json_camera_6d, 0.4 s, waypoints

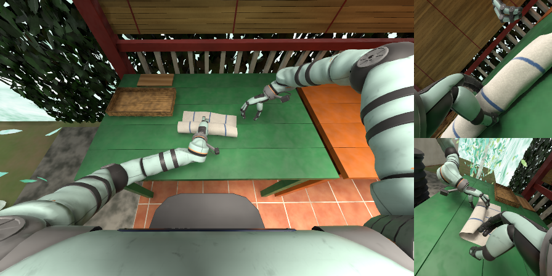R 197 -95 636, -8 81 58, -96 -21 17, 34, tips 13 16 104, 17 62 105, 4 63 105. L -8 -50 699, 5 -4 100, -7 100 4, 56, tips 13 -6 104, 18 -75 105, 4 -75 105. Base. Head 0 55. Camera 607, 0 -51 -86
{"right": {"position": [0.197, -0.095, 0.636], "rotation": [-0.265, 0.542, -0.798, -0.961, -0.215, 0.174], "gripper": 0.034, "thumb": [0.013, 0.016, 0.104], "index": [0.017, 0.062, 0.105], "middle": [0.004, 0.063, 0.105]}, "left": {"position": [-0.008, -0.050, 0.699], "rotation": [0.996, 0.072, -0.047, -0.071, 0.997, 0.041], "gripper": 0.056, "thumb": [0.013, -0.006, 0.104], "index": [0.018, -0.075, 0.105], "middle": [0.004, -0.075, 0.105]}, "base": [0.000, 0.000, 0.000], "head": [0.000, 0.959]}

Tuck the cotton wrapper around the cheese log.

{"right": {"position": [0.197, -0.096, 0.636], "rotation": [-0.265, 0.542, -0.797, -0.961, -0.214, 0.174], "gripper": 0.034, "thumb": [0.013, 0.015, 0.104], "index": [0.017, 0.062, 0.105], "middle": [0.004, 0.063, 0.105]}, "left": {"position": [-0.007, -0.051, 0.696], "rotation": [0.995, 0.082, -0.047, -0.090, 0.975, -0.202], "gripper": 0.041, "thumb": [0.014, -0.022, 0.103], "index": [0.017, -0.064, 0.105], "middle": [0.004, -0.070, 0.105]}, "base": [0.000, 0.000, 0.000], "head": [-0.001, 0.959]}
